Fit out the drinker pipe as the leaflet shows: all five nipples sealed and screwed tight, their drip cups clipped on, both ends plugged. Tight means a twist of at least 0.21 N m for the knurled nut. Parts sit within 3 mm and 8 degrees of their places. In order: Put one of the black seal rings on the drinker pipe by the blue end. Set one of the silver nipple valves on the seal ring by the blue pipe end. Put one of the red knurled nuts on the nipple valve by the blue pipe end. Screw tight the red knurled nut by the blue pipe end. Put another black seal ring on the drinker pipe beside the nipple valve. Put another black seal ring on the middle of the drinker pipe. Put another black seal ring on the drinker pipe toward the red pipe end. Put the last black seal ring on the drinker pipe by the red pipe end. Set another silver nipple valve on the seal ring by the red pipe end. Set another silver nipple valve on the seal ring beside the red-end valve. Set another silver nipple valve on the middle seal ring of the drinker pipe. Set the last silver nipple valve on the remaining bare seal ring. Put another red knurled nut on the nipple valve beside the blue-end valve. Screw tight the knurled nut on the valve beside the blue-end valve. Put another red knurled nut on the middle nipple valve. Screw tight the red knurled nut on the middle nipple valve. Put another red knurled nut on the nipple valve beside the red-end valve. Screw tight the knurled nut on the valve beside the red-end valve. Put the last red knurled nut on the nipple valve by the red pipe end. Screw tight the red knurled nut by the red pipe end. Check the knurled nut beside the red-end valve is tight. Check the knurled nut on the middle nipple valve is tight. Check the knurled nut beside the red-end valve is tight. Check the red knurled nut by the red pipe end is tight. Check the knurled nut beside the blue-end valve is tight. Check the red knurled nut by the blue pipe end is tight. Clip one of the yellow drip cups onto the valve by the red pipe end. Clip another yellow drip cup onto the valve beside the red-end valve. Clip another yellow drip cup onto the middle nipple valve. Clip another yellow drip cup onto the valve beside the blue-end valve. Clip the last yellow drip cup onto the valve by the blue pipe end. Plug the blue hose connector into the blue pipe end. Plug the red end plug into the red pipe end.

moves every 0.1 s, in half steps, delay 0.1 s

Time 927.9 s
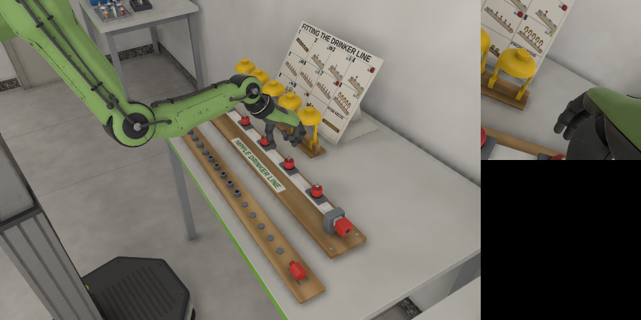C539 R523661461500600499596500527041t515519624i524574625m506574625r490540566e441606411

R482502531488470495500
R483502533488470495500
R481502533487470493500
R479502534489470493500
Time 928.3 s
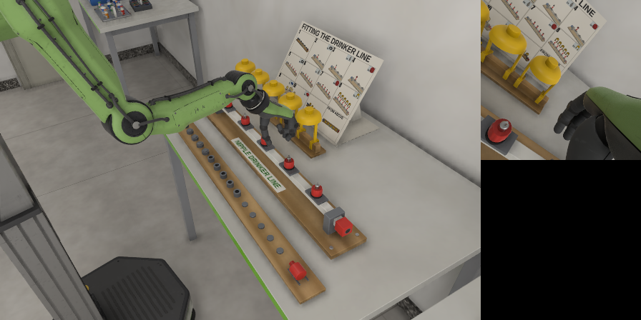C539 R520662467504599490588501547041t515519624i524574625m506574625r490540566e439607415

R479502534489470493500
R478500536491470492500
R476498543494472494500
R473500548494474495500
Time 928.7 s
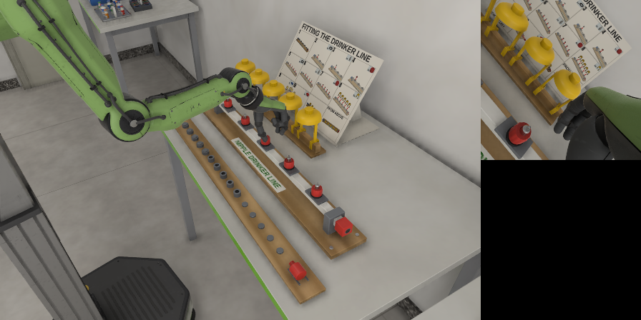C539 R516662474512598485576501565041t515519624i524574625m506574625r490540566e436608419

R476514543497482499500
R482530531501492502500
R490538516503498501500
R496534508
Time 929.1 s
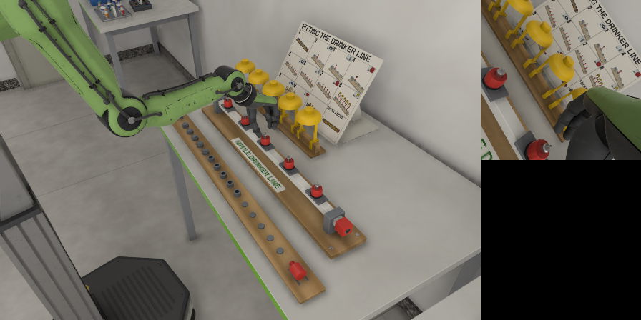C539 R512664482516598485567501575041t515519624i524574625m506574625r490540566e434608425

R499526503
R501520502
R500518500500500500500
R500516500
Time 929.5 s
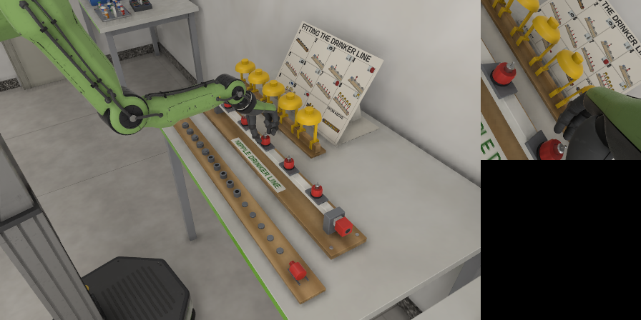C539 R512670483516598486566500575041t515519624i524574625m506574625r490540566e434608426

R500510500
R500504500
hold
hold
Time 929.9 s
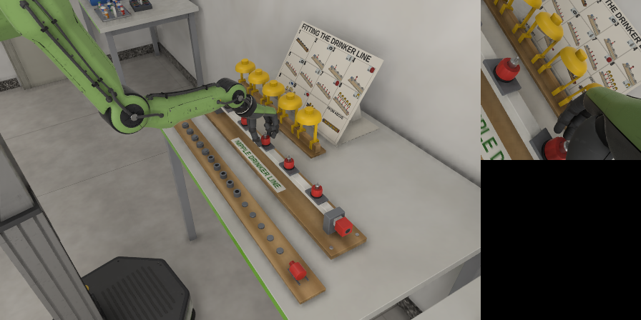C539 R512673483516598486566500575041t515519624i524574625m506574625r490540566e434607427

Rt500504500i500496500m500495500
hold
Rt500504500m500495500
Rt500503500i500497500m500495500
Rt500503500i500497500m500496500
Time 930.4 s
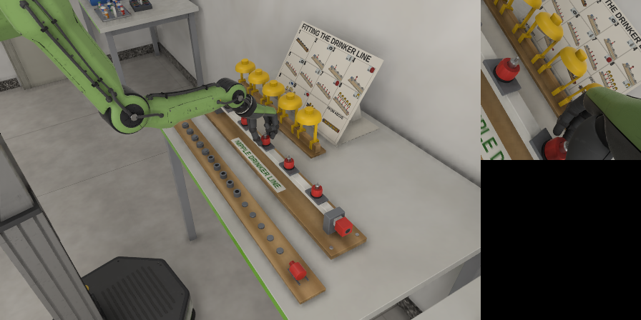C539 R512673483516598486566500575032t515523624i524570625m506569625r490540566e434607427

Rt500503500i500497500m500495500
Rt500504500i500497500m500495500
Ri500497500m500498500
Rt500504501i500497501m500501500
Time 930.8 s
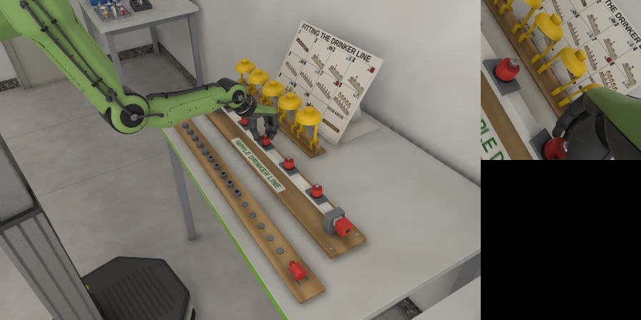C539 R512673483516598486566500575024t515526624i524566625m506564626r490540566e434607427

Rt500499500i500497500
Ri500498500
Rt501516495i499493498m500491497r500500499
Rt503529490i498487496m500485494r500500497
Rt502526491i498488496m500487495
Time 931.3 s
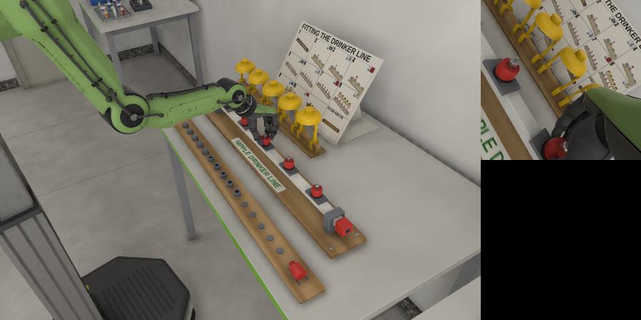C539 R512673483516598486566500575022t515528624i524564625m506564625r490540566e434607427

Rt503529489i498486495m499487494r500500497
R500500500501502502500t503529489m499486494r500500497
R500500500503506503500t503530488i497485494
R500500500506510505500r500500497
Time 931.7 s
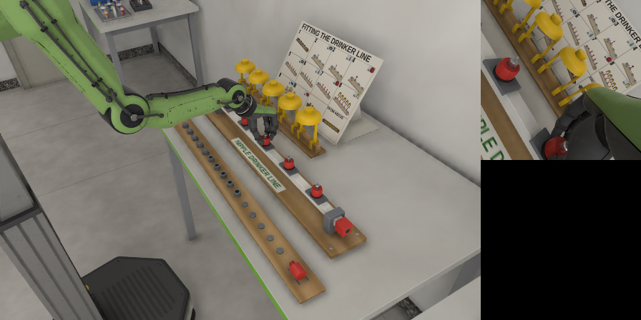C539 R512673483515598486567501574019t515530624i525564625m506563625r490540562e434607427

R502500499506514506500t504531487m499485493
R502498499507516508500t505532487i498485495r500501497
R502500499509516508500t506533486i498484494
R504500499509516508500t507536483i497482493m500482491r500501498
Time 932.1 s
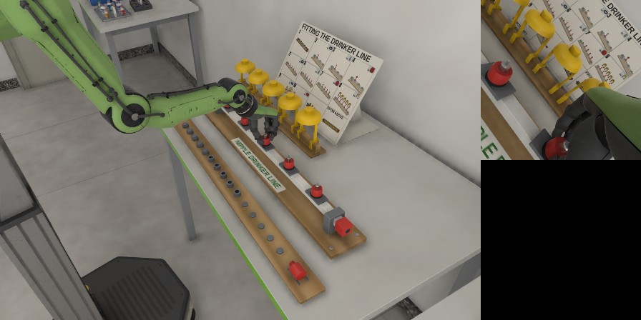C539 R512673483510599489573501568019t513530624i524563625m506563625r490540558e435607427

R501500497509518508500t508539481i496482493m500481491r500501499
R501500497509518508500t509539481r500501499
R502500499510518505500r500502499
R501500497510518505500
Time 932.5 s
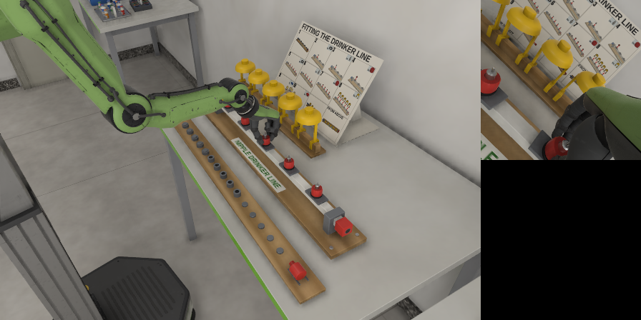C539 R512673483503600494581501559018t512530624i523563625m507563625r490542556e436607426

R501500497510518505500
R501500497509518508500t512539481i498482493
R501500497509518508500
R501500496510516505500
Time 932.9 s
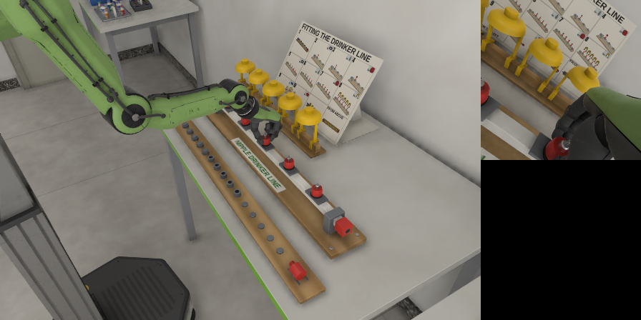C539 R512673483499600501587500549018t510530623i523562625m508564625r490543556e436607425

R499500496509516503500t515539480m497480490
R499500498508514504500
R499500498508512504500
R502498499505508503500
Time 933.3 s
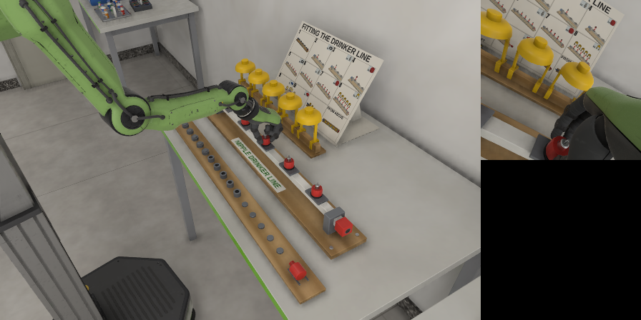C539 R512673483496600508592500540017t510531623i525562625m506564625r490543556e435607424

Rt516538481
hold
Rt517538481i496481492
hold
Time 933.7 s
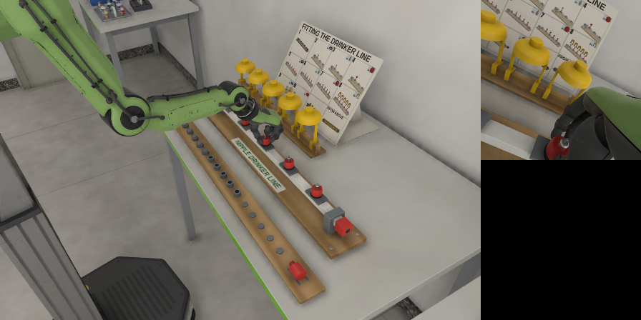C539 R512673483496599510593500537017t510531623i525562625m505564625r490543556e435607424

Rt521538480
Rt521538480
Rt521538480
Rm500480491
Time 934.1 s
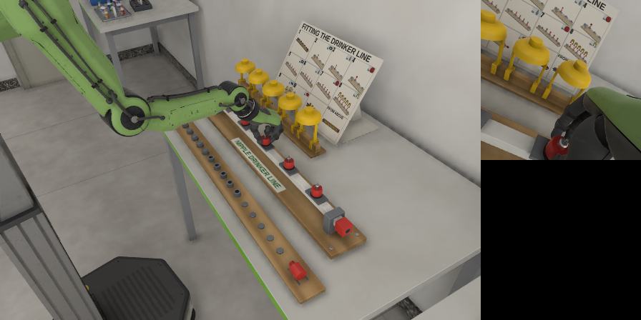C539 R512673482496599510593500538018t513531624i524563625m505563624r490543556e435607424

hold
Rm500481491
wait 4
Rt521538479
hold
hold
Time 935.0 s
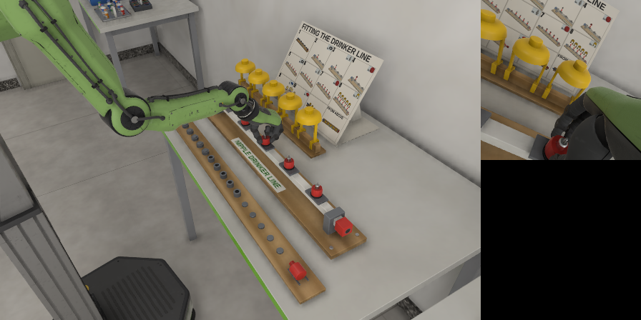C539 R512673482496599509593500538018t515530624i525563625m506563625r490543556e435607424

hold
R497500499t506520489i497484494m500484493
Rt501508494i498487494m500487493
R487496491t498507495m500490494
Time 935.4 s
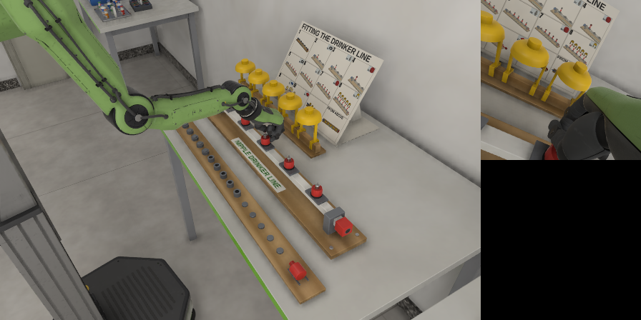C539 R514673484496599510593500537000t536562608i522555623m505556623r490543556e436607425

Rt496506496
hold
Rt497504497
R487498493
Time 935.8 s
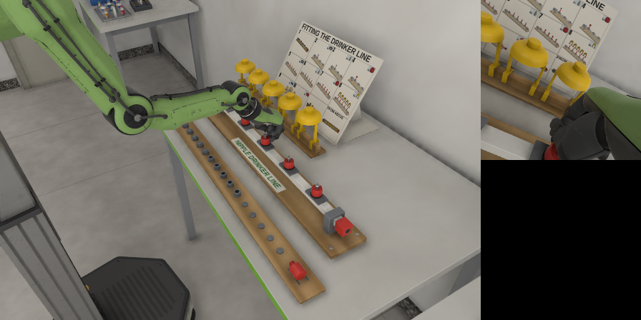C539 R513673484496599510593500537000t535565606i523556623m505557623r490543556e436607425

hold
Rt492487512i500503499m500504499
Rt492469515i500508500m501508499
Rt493470513i498508499m502508498
Rt495468509i498508499m502508498
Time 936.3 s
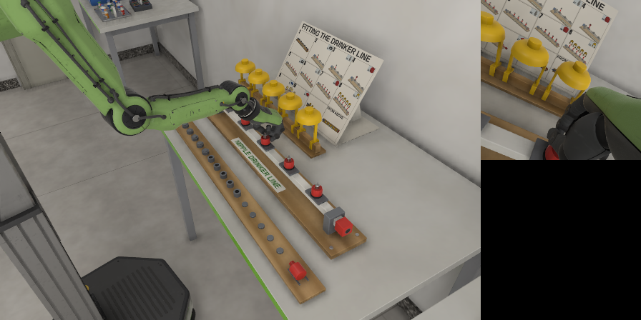C539 R512672484496599511593500537000t531551616i523562623m506563622r490543556e436607424

R496506493t493468506i500508498m501510499
Rt491471503i502509499m500510501
Rt496479501i501506502m498506503
Rt500492501i500501502m498501503
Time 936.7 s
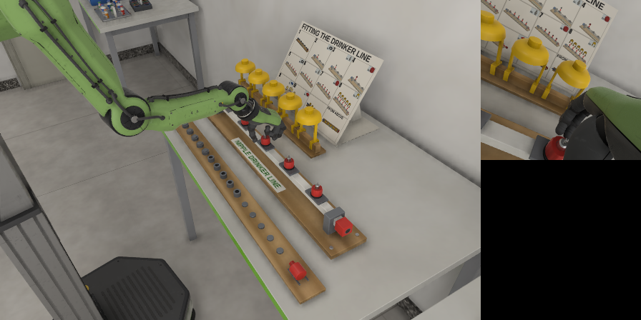C539 R512673483495599510593500537045t523514623i523573621m507575622r490543556e435607424

Rt503502501i499498502m498499503
Rt503506501i499500502
Rm499499501
Rt501503500
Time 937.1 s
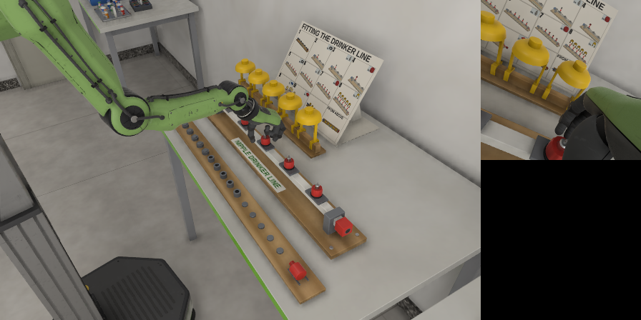C539 R512673483496599510593500537047t526512624i522573625m505575625r490543556e435607424

hold
R500498500t489504500i502500500m502500500r500497511
R500484500t489504500m502498500r500497510
R500466500t493514498i501494499m501494498r500498506
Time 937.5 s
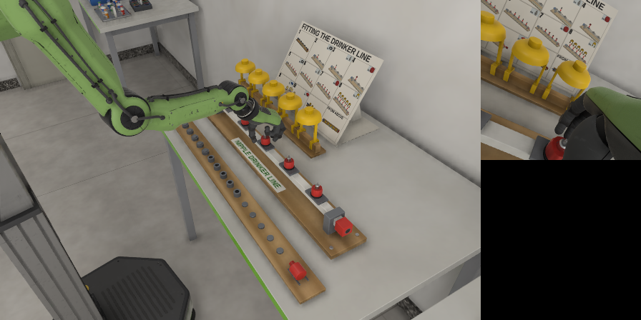C539 R512672483496599510593500537043t520516625i523574625m506574625r490541562e435607424

R503450497497500499500t498504499i501499500m500499499r500500502
R509446487493498498500t499499500i500502500m500503500
R522460464488496495500i500504501m500504501
R534482441481494493500m500502501
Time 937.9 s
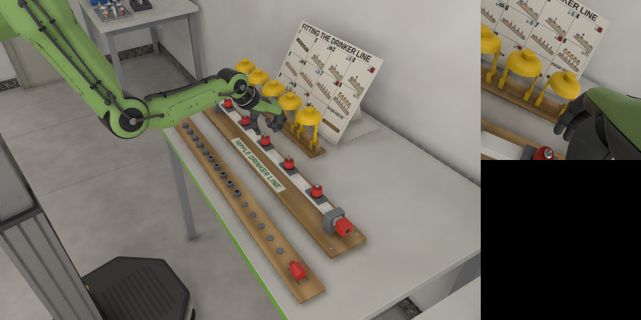C539 R513662481497600507593500538037t515521624i523573625m506573624r490540566e435608422

R542496426476492491500
R543500422476490491500
R539502423478492490500
R537504430481492491500
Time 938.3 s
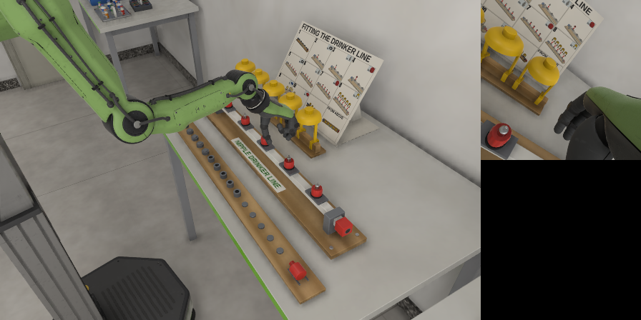C539 R522662465503600491590501543040t515519624i523575625m506574625r490540566e440606415

R529514445487496493500
R522528462492498496500
R511534480
R506532492500500500500
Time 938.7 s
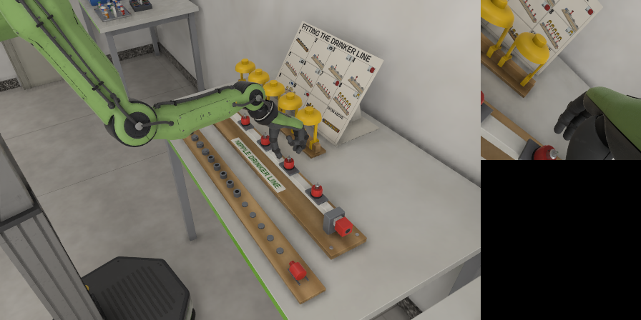C539 R527666455507598483589501545040t515519624i523575625m506574625r490540566e443605410

R500526500
R498520501502500499500
R500518500502500499500
R499518498
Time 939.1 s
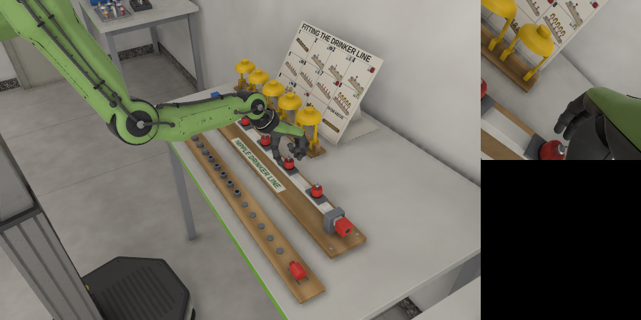C539 R527671455507598484589500545040t515519624i523575625m506574625r490540566e443605411

R500512500
hold
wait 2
Rt500505500i500495500m500495500
hold
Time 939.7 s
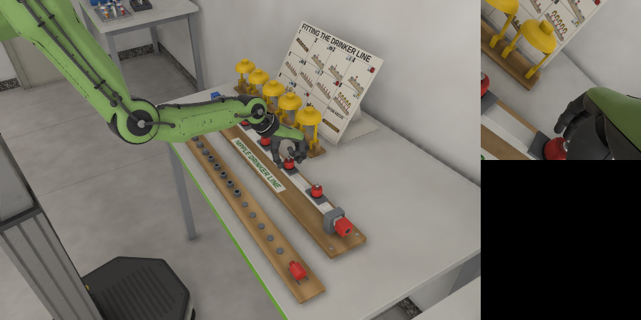C539 R527673454507599485589500545040t515519624i523575625m506574625r490540566e443605412

Rt500505500i500495500m500495500
Rt500504500i500495500m500495500
Rt500504500i500495500m500495500
Rt500504500i500495500m500495500
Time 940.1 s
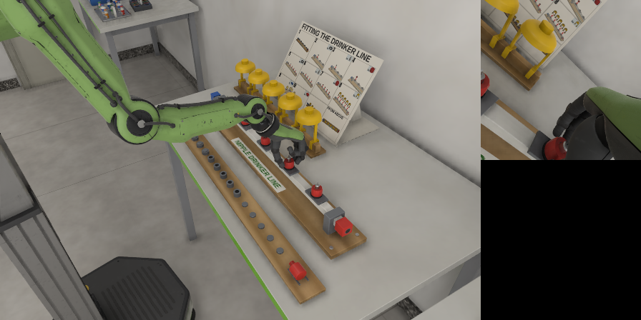C539 R527673454507599485589500545028t515525624i523568626m506568625r490540566e443605412

Rt500499500i500495500m500495500
Rt500500499i500499500m500499500
Rt501516496i499493498m500494497r500500499
Rt503532489i498486495m499487494r500500497
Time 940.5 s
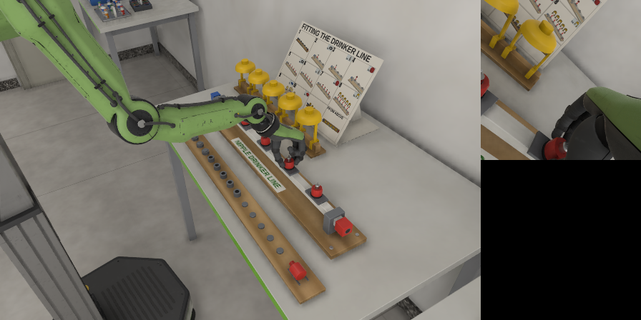C539 R527673454507599485589500545023t515526624i523564626m506564626r490540566e443605412

Rt505541482i497480492m499482491
Rt505538482r500500497
Rt506539481i497478491m500481490r500500497
Rm500481491
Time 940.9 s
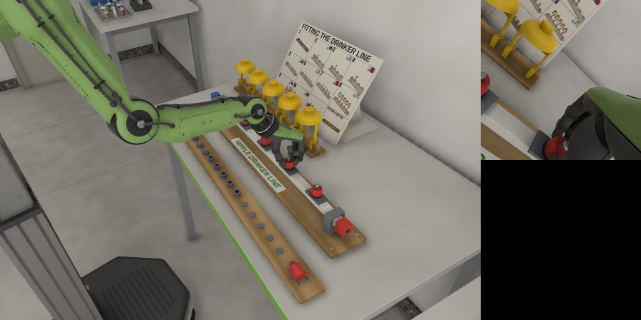C539 R527673454507599485589501545018t514530624i523564625m506563625r490540562e443605412

Rr500500497
hold
Rr500501497
hold
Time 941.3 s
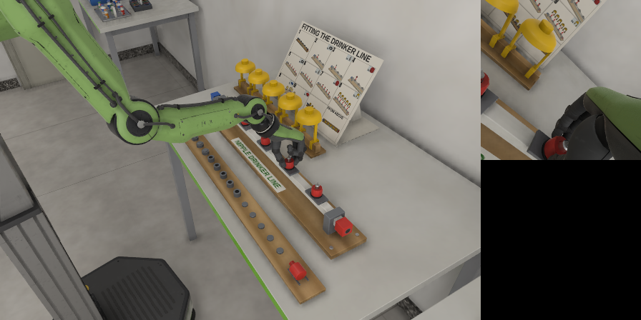C539 R527673454507599485589500545018t515530624i523563625m508563625r490541559e443605412

hold
R501498502503504501500r500501499
R501498502505510503500
R500498500508514504500
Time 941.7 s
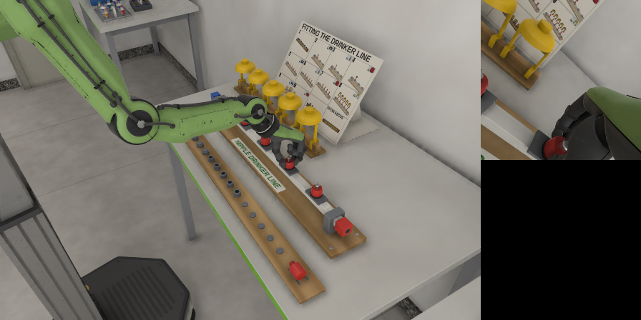C539 R527673454506599486590500543018t515530624i523563625m508563625r490542557e443605412

R500498500509514503500
R502498499509516503500
R502498499509518503500
R502498499509518503500
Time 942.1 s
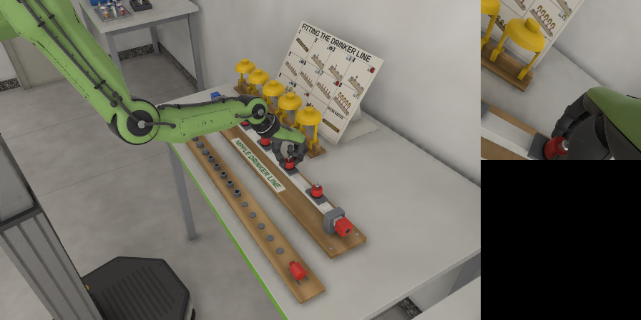C539 R527673454503600492594500534018t513530624i523563625m508563625r490542556e444605411

R502498499511518503500t510539481i497480492m497480490r500501499
R500498500511518503500
R501498497511518503500
R501498497511518503500t513539481
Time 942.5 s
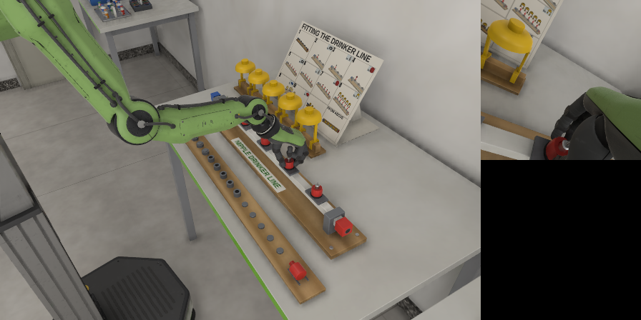C539 R527673455500600499598500522017t510530624i524562625m504563625r490543556e444605411

R501498496511518503500
R501498496511516501500
R501498496511516501500t515539481
R501498497509514501500
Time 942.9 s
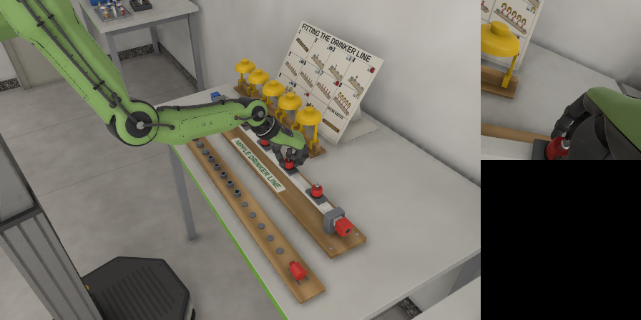C539 R527673455499600507599500511017t509530624i524562625m504563625r490543556e443605410

R501498497507510502500
R499498498504506501500t516540480i496480491
hold
hold
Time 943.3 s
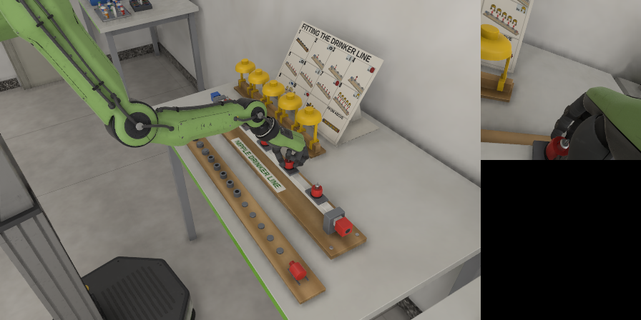C539 R527673454499599511600500506017t509530624i524562625m504563625r490543556e443605409

Rt517540480
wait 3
Rt518540480i497479491
hold
hold
R499496498t521540479
Rt522540479
hold
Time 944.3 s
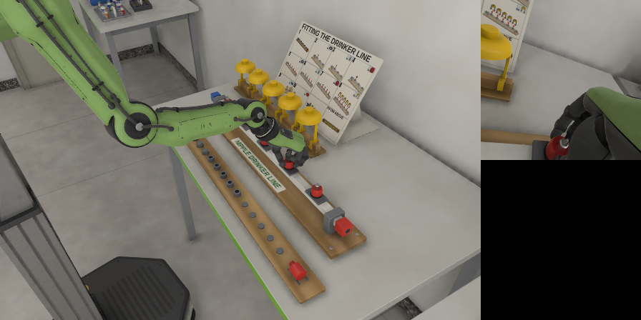C539 R527673454499599511600501506017t511530624i525562625m504563625r490543556e443605409

Rt511536480m502481491
R496498495t501521485
Rt497510492
Rt495509493
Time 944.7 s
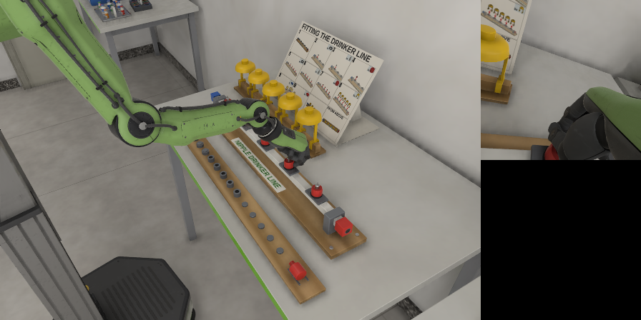C539 R529673455499599511600500506000t534561609i523556623m506557623r490543556e444605409

R487496498t494508494m499487493
hold
hold
Rt491492508i500500498m500503499
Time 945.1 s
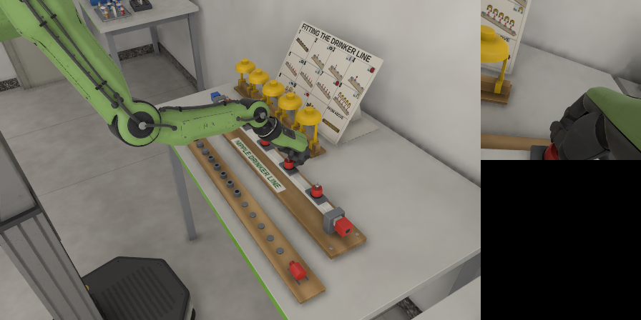C539 R529673455499599511600500505000t533562608i522556623m506557623r490543556e444605410

Rt489470513i500508500m501508499
Rt490470513i498508500m502508499
Rt490469510i498508499m503508498
Rt485469506i500508499m502509499
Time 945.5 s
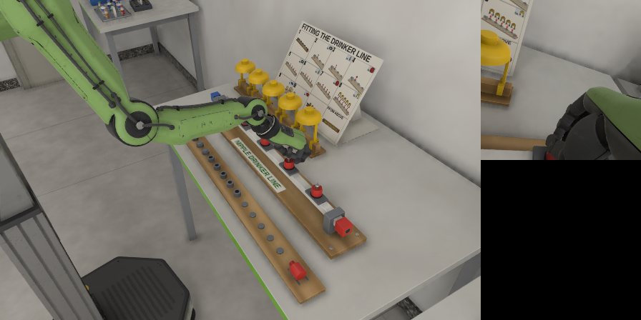C539 R528671456500599512600500505005t529544618i521564623m507565622r490543556e443605410

Rt481471502i502508498m500509500
R500504494500500500500t487479500i502507500m499505502
R500500500t501490501i500504502m497502502
Rt508501502i499500502m497500502
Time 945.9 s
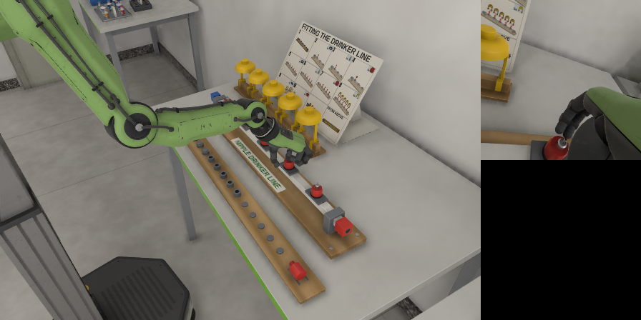C539 R527673454499599511600500505049t510510623i523574622m508575623r490543556e443605409

Rt509506502i499499502m498499502
Rt505506501i499500502
Rt503504500i499500501m499499501
hold
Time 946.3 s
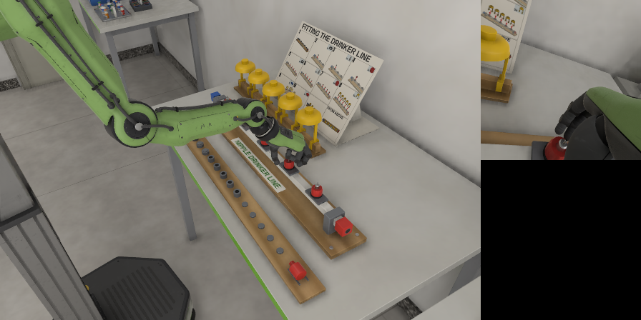C539 R527673454499599511600500505044t520515625i521574625m505574625r490543556e443605409

hold
hold
R499500503
hold
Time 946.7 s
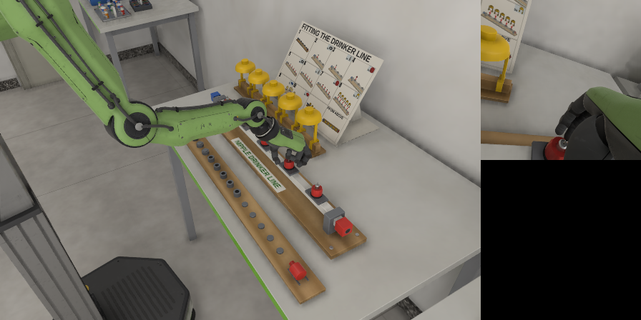C539 R527673454499599511600500505042t521516624i521574625m504574625r490543556e443605409

hold
R500500500
hold
R500492500t495502500i503501500m502500500r500497510
R498476501498500501500t495508499i502498500m502497499r500497509
R499458496496500499500t496503500i502500501m502499500r500498508
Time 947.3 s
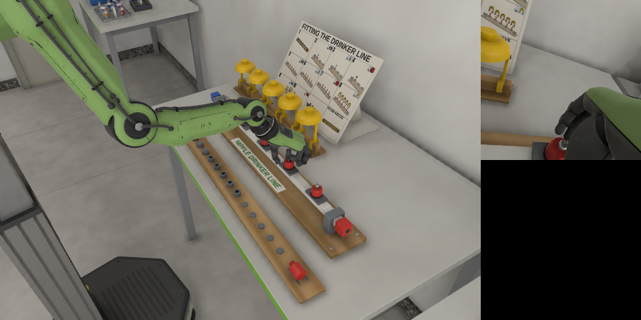C539 R527672454499599511600500505041t518518624i523574625m505574625r490541561e443605409

R504446492494500500500t498500500i501501500m501501500
R514452477487498500500
R530470453481496500500m500502500
R538490434477494499500
